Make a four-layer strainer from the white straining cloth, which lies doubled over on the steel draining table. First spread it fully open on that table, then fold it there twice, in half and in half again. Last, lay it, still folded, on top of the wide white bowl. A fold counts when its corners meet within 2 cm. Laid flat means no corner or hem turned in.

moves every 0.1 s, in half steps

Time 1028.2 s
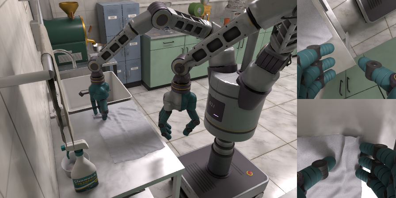C531 R425701539500600500457500590055t500459731i537543734m500542734r463536734e516550550 L536670457500600500600500491055t500543731i537459735m500459734r463459735e620513427

R501506508t500498502
R502504507t500498501
R502488504i500501501
R503468503
R503452500
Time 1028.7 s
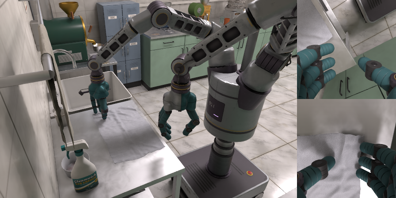C531 R424699540500600501457499590057t500457731i537544735m500542734r463537734e517548550 L536670457500600500600500491055t500543731i537459735m500459734r463459735e620513427

R504446501t500495500i500501500m500503500r500508500
R502448501
R502452501r500506500
R500468503
hold
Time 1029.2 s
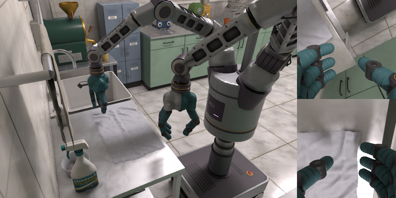C531 R424687540499600501457498590064t500453732i537545735m500545734r463545734e520540551 L536670457500600500600500491055t500543731i537459735m500459734r463459735e620513427

hold
hold
R509496502500486500500t500502500i500497500m500498500r500498500 L486500504499494502500
R516492503500472500500t500504500i500496500m500496500r500496500 L469504505499490502500
R517492504500466500500t500501500i500499500m500500501r500499500 L459508504498488499500e457532492
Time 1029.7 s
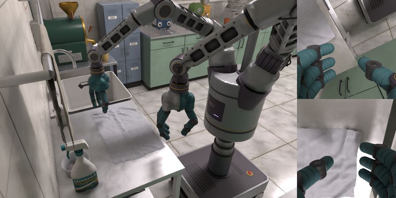C531 R426687541499600501449498586062t500454732i537542735m500544734r463543734e520539552 L533670458500600500600500495055t500543731i537459735m500459734r463459735e617514428

R517492504500464500500t500504500i500498500m500499500r500498500 L458508503500488500500
R517494504500464497500t500500501i500499500r500500501 L459508504499488502500
R519492506500466497500t500503500i500497500m500498500r500498500 L461506506499490502500
R519492506500466497500t500501500i500499500r500499500 L461506506499490502500
R519492506500466500500m500498500 L461508506500488503500
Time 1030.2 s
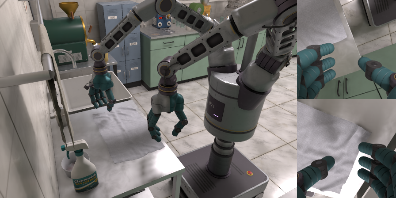C531 R430686542499600501423499564057t500456732i537540735m500542734r463541735e522534556 L522673459501600500600499506055t500543731i537459735m500459734r463459735e607521427

R517490504500466500500i500501500e499496507 L461508503500488503500
R517492504500466497500 L462506504500488503500
R517492504500466497500 L461506506497490503500
R519492506500466497500 L459506504497488503500
R517492504500466500500 L461506506499488504500
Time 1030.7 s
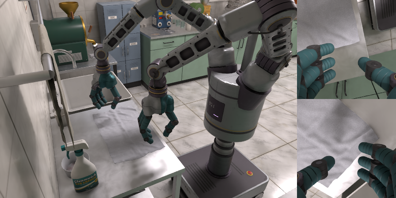C531 R434685543499600500407499536056t500457732i537541735m500541734r463541735e523529560 L511676460501600500599499517055t500543731i537459735m500459734r463459735e598526429

R517492504500466500500 L462506504500488503500
R519492503500466497500 L462508504499490502500
R519494506500466497500 L459508504499490502500e465530504
R519494506500466497500 L459508504500488503500
R517492504500466500500 L459506504499488504500
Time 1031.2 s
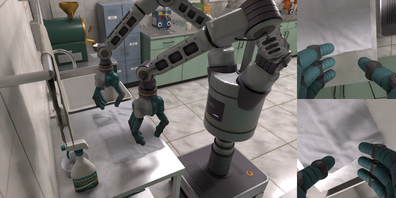C531 R438684544499600500400499504056t500457732i537541735m500541734r463541735e524525565 L500679461501600501596498528055t500543731i537459735m500459734r463459735e590532431

R519492503501466498500 L462506504497490503500
R519492506501466498500 L462506504499490502500
R517492504500466497500 L461508503500488503500
R517494504498466499500 L461508506499488504500
R517492504498466499500 L462508504499488504500
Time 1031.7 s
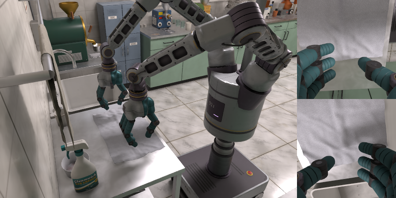C531 R443683545499600500404499472056t500457732i537541735m500541734r463541735e524522571 L489682462501600500592499538055t500543731i537459735m500459734r463459735e582538435

R517490504500468497500 L464504505500490503500
R513494503501480498500 L477502502
L494500500497498503500
L503498500
R503494500
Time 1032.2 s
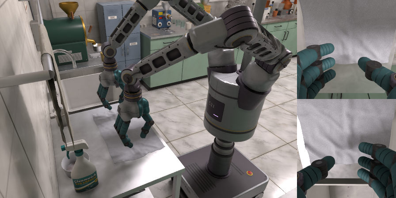C531 R445683545500600500410500457056t500457732i537541735m500541734r463541735e525521573 L484683462500600500590500543055t500543731i537459735m500459734r463459735e578540437

hold
hold
R501496498
R503496497
hold
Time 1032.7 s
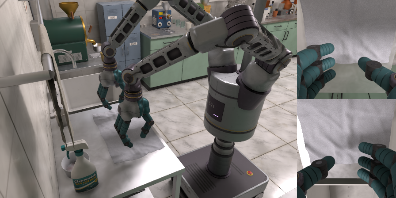C531 R445682545500600500410500457056t500457732i537541735m500541734r463541735e525521573 L484683462500600499591500542055t500543731i537459735m500459734r463459735e578540437

L503496500
hold
hold
R496528499500498500500 L500528500500498500500e485534493
R489558498 L497558500500496500500
R485572495500496500500 L496574499
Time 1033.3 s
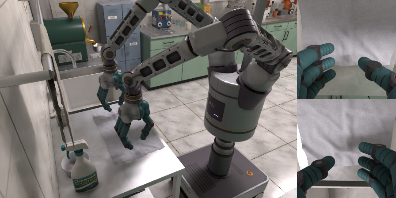C531 R444688545500600500410501457056t500457732i537541735m500541734r463541735e522526572 L484689462500600500590500544055t500543731i537459735m500459734r463459735e576544436

R487560494499496502500 L493560499502498501500
R494540498 L499540502
R500528500 L504528501500498503500
R502520501 L504520501
R502518501 L503518500
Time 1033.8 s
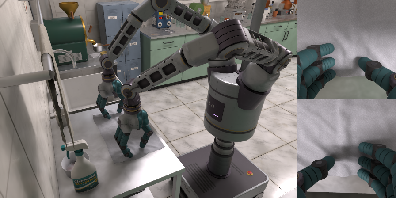C531 R441700544500600500411501455056t500457732i537541735m500541734r463541735e517534570 L482701462500600500589500545055t500543731i537459735m500459734r463459735e572551437

R501510498 L502512501
R504508501 L503510500
R503510500 L503510500
Lt500501501
hold
Rt500500501m500501501
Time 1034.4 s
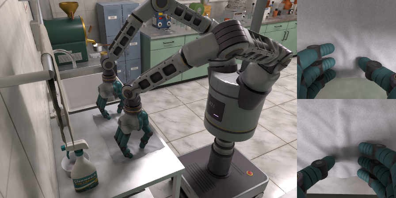C531 R441701544500600500411500455055t500457731i537540734m500540734r463540734e516535570 L482701462500600500589500545055t500543731i537459734m500460734r463460734e572551437

Rt500502501i500499501m500499501r500498501 Lt500499501i500502501m500502501r500502501
Rt500504501i500496501m500496501r500496501 L503512500t500496500i500504500m500504500r500504500
Rt500505500m500496500r500496500 Li500504500m500504500r500505500
Rt500505500i500495500m500495500r500495500 Lt500495500i500505500m500505500r500505500
Rt500506500i500495500m500495500r500495500 Li500504500m500504500r500505500
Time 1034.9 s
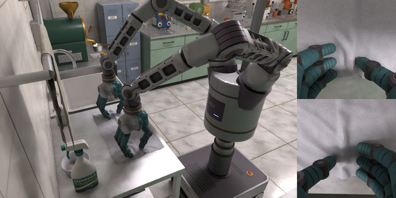C531 R441701543500600500411500455048t500460732i537536735m500536734r463536735e516535570 L482701462500600500589500545048t500540731i537464734m500464734r463464734e572551437

Ri500495500m500495500r500495500 Lt500496500i500504500m500504500r500504500
Rt500505500i500495500m500495500r500495500 Lt500496500i500504500m500504500r500504500
Rt500505500i500495500m500496500r500495500 Li500504501m500504501r500504501
Ri500496500m500496500r500496500 Lt500497501m500504501
Rt500504500i500496500m500496500r500496500 Lt500497501i500504501m500504501r500504501
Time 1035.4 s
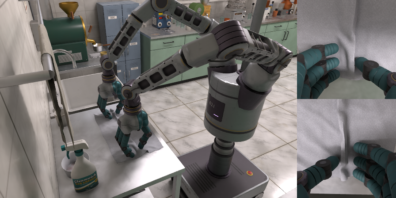C531 R441701544500600500411500455033t500467731i537528734m500529734r463528734e516535570 L482701462500600500589500545037t500536731i537470734m500470734r463471734e572552437

Rt500504501i500496501m500496501r500496501 Lt500497501i500504500m500505500r500505500
Rm500496501r500496501 Lt500496500i500505500m500505500r500505500
Rt500504501i500496501m500496501r500496501 Lt500496500i500505500m500505500r500505500
Rt500504500i500495500m500495500r500495500 Lt500496500i500504500m500504500r500504500
Rt500505500i500495500m500495500r500495500 Li500504500m500504500r500504500
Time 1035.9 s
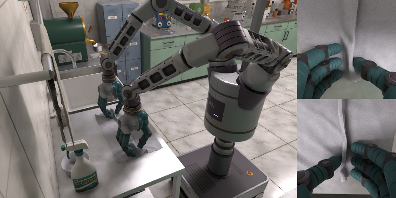C531 R441701543500600500411500455021t500473732i537522735m500522735r463522735e516535570 L482701462500600500589500545024t500530731i537477734m500478734r463478734e572552437

Rt500504500i500495500m500495500r500495500 Lt500497501i500504501m500504501r500504501
Rt500504500i500496500m500495500r500495500 Lt500497501m500504501r500504501
Rt500504500i500496500m500496500r500495500 Lt500497501i500504501m500504501r500504501
Ri500496500m500496500r500496500 Lt500496500i500505500m500505500r500505500
Rt500503501i500496501m500496501r500496501 Lt500496500i500505500m500505500r500505500
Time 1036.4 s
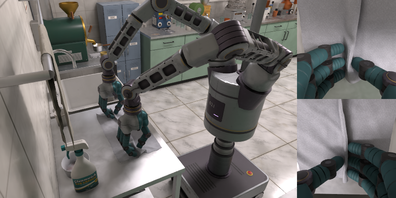C531 R441701544500600500411500455007t500480731i537515734m500515734r463514734e516535570 L482701462500600500589500545012t500525731i537483734m500485734r463485734e572552437

Rt500502501i500496501m500496501r500496501 Li500505500m500505500r500505500
Rt500503501i500496500m500496500r500496500 Lt500497501i500504500m500504500r500504500
Rt500503501i500495500m500495500r500495500 Lt500498501i500504500m500504500r500504500
Rt500500501i500495500m500495500r500495500 Lt500498501i500504501m500504501r500504501
Rt500498500m500499500 Lt500497501
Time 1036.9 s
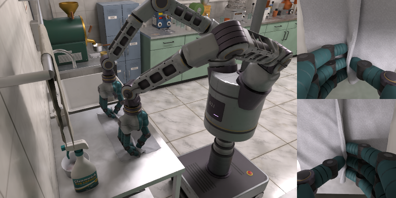C531 R441701544500600500411500455000t500482732i537508734m500511735r463507735e516535570 L482701462500600500589500545000t500520731i537491734m500492734r463493734e572552437

Rt500503499i500500499m500498499r500499500 Lt500502501i500504501m500504501r500503501
Rt500506498i500499499m500496498r500499499 Lt500499500i500501500m500501500r500501500
Rt500509497i500498498m500495498r500498498 Lt500495499i500502499m500503499r500502499
Ri500498499 Lt500492497i500503498m500504498r500503498
Lt500492497m500505498
hold
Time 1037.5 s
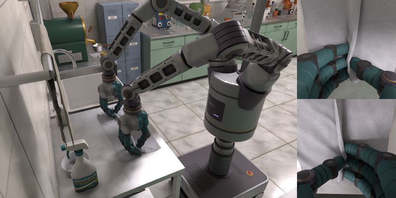C531 R441701544500600500411500455000t500483731i537505733m500512734r463503733e516535570 L482701462500600500589500545000t500520731i537496733m500492734r463497733e572552437

L503512500
hold
R506510500 L502512501
hold
R507510498
L502512504
hold
R505510497
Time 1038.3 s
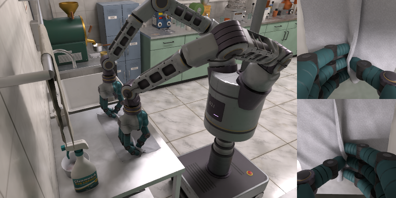C531 R441701543499600500411500455000t500484731i537505733m500512734r463503733e516535569 L482701463500600500589500545000t500520731i537496733m500492734r463498733e572552437

L502512504t500493498
hold
R507510498 L500512506
hold
R507510498
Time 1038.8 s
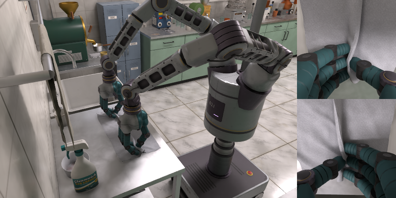C531 R441701543499600500411500455000t500484731i537505733m500512734r463503733e517535569 L482701463500600500589500545000t500519731i537496733m500492734r463498733e571552437

R505510497 L502512504
L500512506
R505510497
R507510498
L502512504
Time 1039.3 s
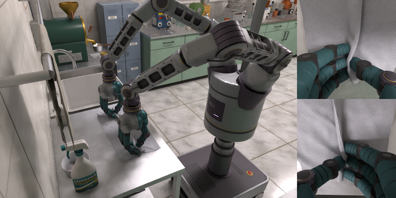C531 R442701542499600500411500455000t500484731i537505733m500512734r463503733e517535569 L482701463500600500589500545000t500519731i537496733m500492734r463498733e571552438

R507510498 L500512506
R507510498
hold
R505510497 L502512504
hold
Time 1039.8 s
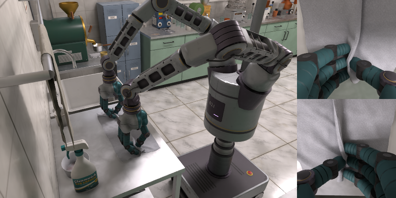C531 R442701542499600500411500455000t500484731i537505733m500512734r463503733e517535569 L481701464500600500589500545000t500519731i537496733m500492734r463498733e571552438

hold
R506510500
R506508500
R506506500 L502508504
R506500500 L502502504
R506492500 L502494504
R504482501 L503484503
R503470500m500493498 L503472500e503498497
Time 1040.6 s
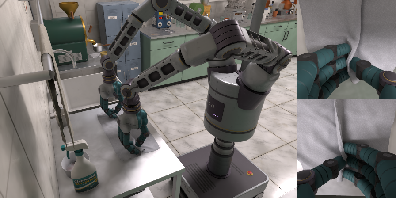C531 R442700542500600500411500455000t500484731i537505733m500512735r463503733e518533569 L481701464500600500589500545000t500519731i537496733m500491735r463498733e571551438

R503462500 L503462500e505494497
R504460501 L504460501e504492498
R503460500 L504462501e502492501
R500472500 L500474500e499500502
L502488501e493510502
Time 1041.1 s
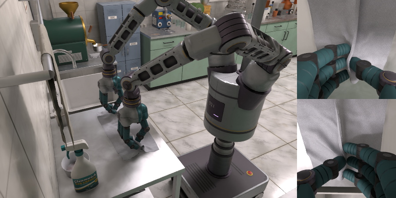C531 R442691542499600500411499455000t500485731i537505733m500513735r463503733e521528570 L481692464499600500589500545000t500519731i537496733m500491735r463498733e574546437

hold
hold
hold
hold
R504496501 L503498500
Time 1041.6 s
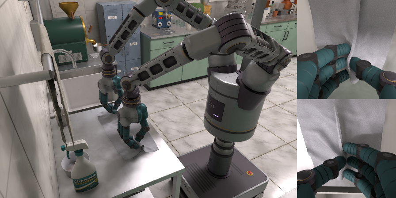C531 R442691542500600500411500455000t500485731i537505733m500513735r463503733e520528570 L481692464500600500589500545000t500519731i537496733m500491735r463498733e574546438

hold
hold
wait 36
R503506500 L503506500
R503516500 L503516500499500502500
R504524501499498502500 L502524501
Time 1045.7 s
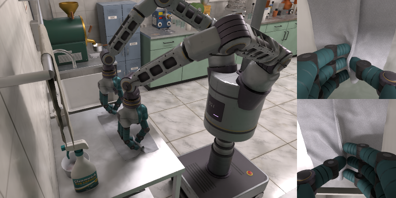C531 R442693542500600500411500455000t500485731i537505733m500513735r463503733e520529570 L481694464500600500589500545000t500519731i537496733m500491735r463498733e574547438

R502522501 L502522501499500502500
R502520501 L503520500
R503518500497500503500 L503520500
R504520498t500506498 L503520500499500504500
R503520500 L503520500
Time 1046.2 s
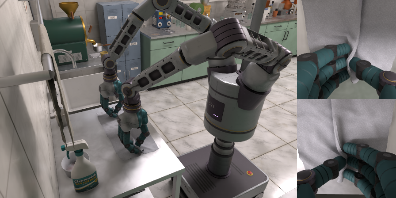C531 R442700542499600499411498454000t500485731i537505733m500513735r463503733e518532570 L481701464499600499589502545000t500519731i537496733m500491735r463498733e572550438

R503510500
L504508498
hold
hold
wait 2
Rt500502499i500504501m500497498r500505501 Lt500498499i500495501m500502499r500496501
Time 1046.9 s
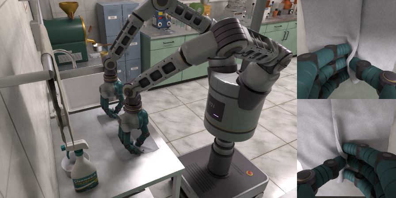C531 R442701542498600498411497454000t500485731i537505733m500513735r463503733e517533570 L481701464498600499589502545000t500519731i537496733m500491735r463498733e572550438

Rt500487501i500519503m500512500r500520503 Lt500511500i500480502m500486500r500481502
Rt500475501i500526502m500516499r500532502 Lt500524501i500465502m500473500r500467502
Rt500474501i500532500m500527500r500526500 L503506500t500527502i500473501m500476500r500473501
Rt500470501i500528500m500527500r500523500 Lt500528502i500476500m500476500r500477500
Rt500475501i500516500m500517500r500517500 Lt500523501i500482499m500482499r500481499
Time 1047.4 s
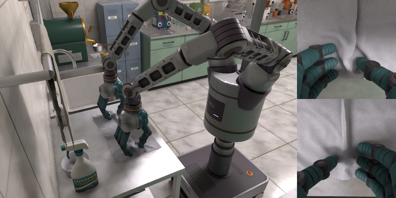C531 R442701542498600499411498454054t500459731i537542734m500541734r463538734e517533570 L481701464498600499589502545051t500541731i537461734m500462734r463464734e572550438

Rt500479500i500506500m500507500r500510500 Lt500519501i500491500m500490500r500489500
R504504501t500485501r500504500 Lt500514501i500498500r500495500
R503504503t500494501r500499500 Lt500506501i500500501
Rt500505501i500499500m500499500r500498500 L504506498t500495500i500501500m500502500r500503500
Rt500510500i500497500m500498500r500496500 L505506497t500490500i500502500m500503500r500504500
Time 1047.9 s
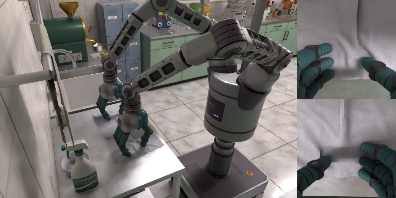C531 R442701542499600499411499454067t500448731i537544734m500543734r463542734e517534570 L481701464499600500589501545067t500551731i537454734m500456734r463456734e571551438

R502504504500500503500t500511499m500497499 Lt500489499i500503499m500504499r500504499
L504506495
Rt500507500i500497500m500497500r500497500 Lt500494500i500503500m500503500r500503500
R502502504t500503501
Rt500501501r500499500 L503504497t500499501
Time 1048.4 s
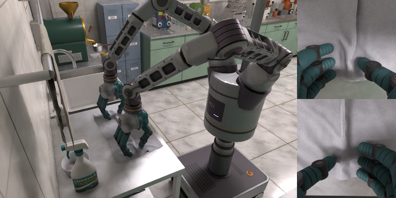C531 R442701542498600499411498454052t500459730i537540734m500540734r463538734e517533570 L482702464498600499589502545052t500541730i537458734m500460734r463461734e572550438

Ri500498500m500499500r500499500 L504504495i500502500m500501500
R500502503 Lt500501501r500501500
Rt500498501 L504504495t500502501i500501500
L504504495
R502502504
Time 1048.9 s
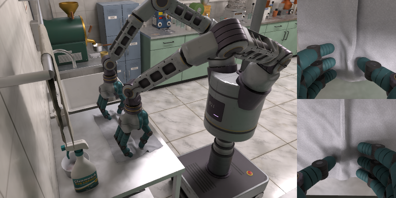C531 R442701543498600499411498454052t500459731i537538734m500539734r463537734e517533570 L482702463498600499589502545052t500541730i537459734m500461734r463462734e572550438

Rt500497501i500501500 L504506495t500503501
R500504506 Li500499500
L504504495r500499501
hold
R502502504 L505506497
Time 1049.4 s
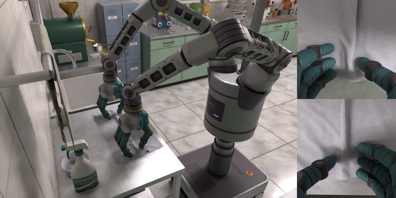C531 R442701543499600499411498454053t500458731i537539734m500539734r463537734e517534570 L482702463498600499589502545052t500541730i537459734m500461734r463462734e572550437

L507506495
R502504504
Lt500503502m500500501
R502504504 L504506495
hold
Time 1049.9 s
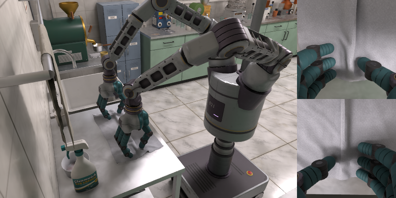C531 R441701544499600499411498454053t500458731i537539734m500539734r463537734e517534570 L482701463498600499589502545053t500542731i537459734m500460735r463461735e572550437

R502504504
L505506497t500502501i500501501r500501500
hold
R503490503 L505494497i500501500e501504496
R505472504 L507476498m500501500e508494494
R506454502500500500500m500500501 L507458501500500500500
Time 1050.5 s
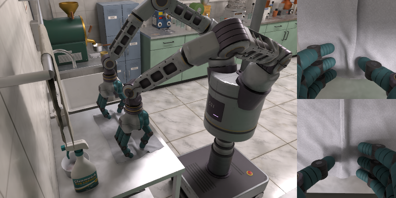C531 R441699544498600499411498454054t500457731i537539734m500539734r463537734e518532571 L483700462498600499589502545054t500543732i537460734m500461735r463462735e574549436

R507446504t500497501i500505501m500505501r500506501 L507446504t500502500i500498500m500497500r500496500
R506446502 L509446502t500503500i500496500m500495500r500494500
R506450502501500498500 L507450501500500497500t500503500i500497500r500495500
R506450502503500497500i500502500 L504450501
R506452502t500499500 L503452503501500496500
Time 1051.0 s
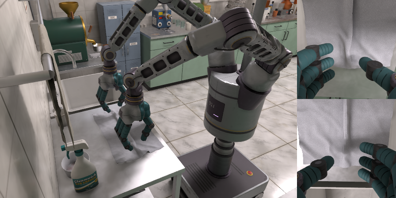C531 R443686545499600499411499454061t500454732i537543735m500544735r463543735e523524573 L484687463499600499589501545061t500546732i537457734m500456735r463457735e578541437

R504462501r500501500 L504462501
R503480500500500497500
L503496500
hold
hold
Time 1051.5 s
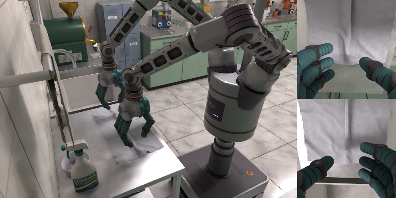C531 R443682545500600500411500454062t500454732i537544735m500544735r463544735e524522574 L484683463500600500589500545062t500546732i537457734m500456735r463456735e579539437

hold
hold
L503496503
L502496501
hold
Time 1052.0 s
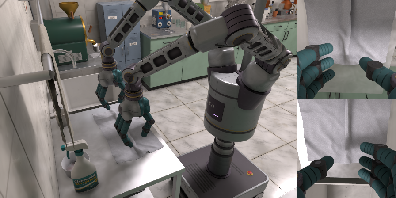C531 R443682545500600500411500454062t500454732i537544735m500544735r463544735e524522574 L484682463500600500589500545062t500546732i537457734m500456735r463456735e579539438

hold
R503500500t500501500i500499500m500499500r500499500 L504500501m500501500r500501500
R504520501500500503500t500506500i500494500m500495500r500495500e490518484 L507520501500500503500t500495500i500505500m500506500r500506500e494520492
R506542502 L510542504499500504500e491524492
R509552502499500504500t500506500i500494500m500495500r500495500 L511554502499498504500t500495500m500506500r500506500e485528495
R506548502t500502500i500499500m500499500r500499500 L509548505499498504500t500495500i500504500m500504500e486524498
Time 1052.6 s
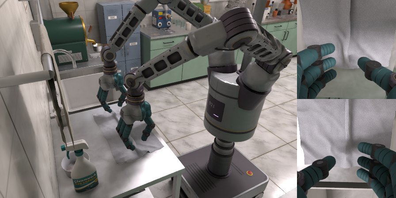C531 R443690545499600500411499454052t500459732i537538735m500539735r463539735e522525572 L485690463499600499589502546052t500542732i537461734m500462735r463462735e577542437

R506540502497500503500t500504499i500498499m500497499r500497499 L509538505499500504500t500498500i500501500e487520499
R504532501t500501500i500499500m500499500r500499500 L509532502i500502500r500501500e489520501
R504524501t500504499i500498500m500498500r500498500 L507526501t500498500m500501500r500502500e490520499
R504520501t500506498i500496499m500497499r500497499 L504520501499500502500t500495499i500502500m500503499r500503499e490520499
R503516500t500501500i500499500m500499500r500499500 L501514498t500499500m500500499r500500499
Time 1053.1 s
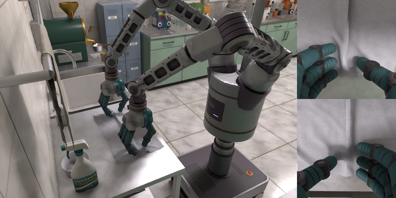C531 R444699545498600499411498454045t500463731i537536734m500537734r463536734e519530572 L486699464497600498589504546045t500538732i537464734m500465735r463465735e575545437

R503512500t500498501m500499500 L503514500m500499500r500499500
R503508500 L503510500
R502504501 L503506500
L503508500t500502501
Rt500497501
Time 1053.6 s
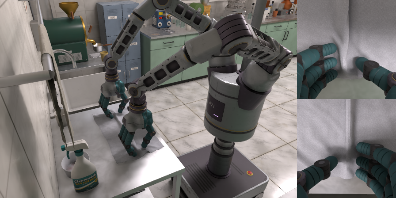C531 R444701545498600499411498454044t500464731i537535734m500536734r463536734e518532571 L486701464497600498589503546044t500537731i537464734m500464735r463464735e575547437

hold
Rt500496501 Lt500503501
Rt500500501i500498500m500498500r500498500 Lt500500501i500502500m500503500r500503500
Rt500503500i500495500m500496500r500495500 Lt500497501i500504500m500505500r500505500
Rm500496500 Li500504500
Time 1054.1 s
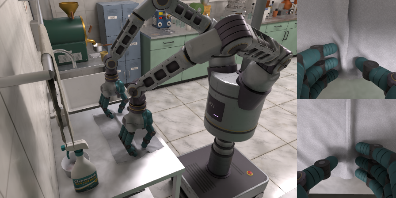C531 R444701545499600499411498454041t500465731i537533734m500533734r463533734e518532571 L487701464498600499589503546039t500535731i537467734m500467735r463467735e574547437

Rt500504500i500495500m500496500r500495500 Lt500497501i500504500m500505500r500505500
Ri500495500m500496500r500495500 Lt500497501i500504500m500505500r500505500
Rt500503501i500495500m500496500r500495500 Lt500497501i500504500m500505500r500505500
Rt500503501i500495500m500496500r500495500 Lt500497501i500504500m500505500r500505500
Rt500503501i500495500m500496500r500495500 Lt500497501i500504500m500505500r500505500
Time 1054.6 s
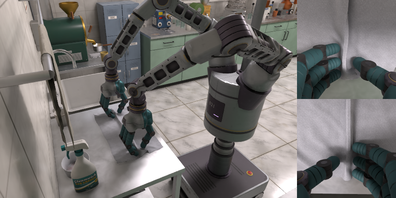C531 R444701546499600499411498454030t500469731i537525734m500528734r463526734e518532571 L487701464498600499589503546027t500530731i537473734m500474735r463474735e574547437

Rt500503500i500495500m500496500r500495500 Lt500496500i500504500m500505500r500505500
Rt500504500i500495500m500496500r500495500 L501506498i500504500m500505500r500505500
Ri500495500m500496500r500495500 Lt500497501i500504500m500505500r500505500
Rt500503501i500495500m500496500r500495500 Lt500497501i500504500m500505500r500505500
Rt500503501i500495500m500496500r500495500 Li500504500m500505500r500505500
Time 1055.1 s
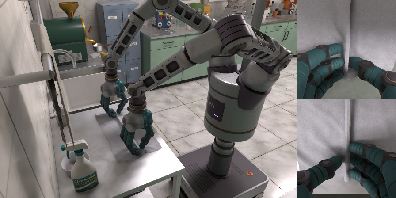C531 R444701545499600499411498454019t500475731i537518735m500522734r463519734e518532571 L486701464497600498589503546014t500524731i537478734m500482735r463482735e574547437

Ri500495500m500496500r500495500 Lt500497501i500504500m500505500r500505500
Rt500503501i500495500m500496500r500495500 Lt500497501i500504500m500505500r500505500
Rt500503501i500495500m500496500r500495500 Lt500497501i500504500m500505500r500505500
Rt500503501i500495500m500496500r500495500 Lt500497501i500504500m500505500r500505500
Rt500503501i500495500m500496500r500495500 Lt500502501i500504501m500506500r500505500
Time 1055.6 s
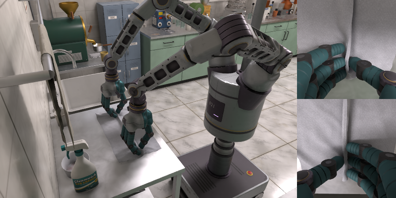C531 R444701545498600499411498454008t500480731i537511735m500516734r463512735e518532571 L486701464497600498589503546005t500520732i537484734m500486736r463489735e575547437

Rt500504501i500495500m500496500r500495500 Li500504500m500503499r500505500
Rt500504501i500495500m500496500r500495500 Li500505500r500505500
Rt500504500i500496500m500496500r500495500 Li500506500r500504500
Rt500504501m500495500 Li500505500
Rt500499500 Li500506500
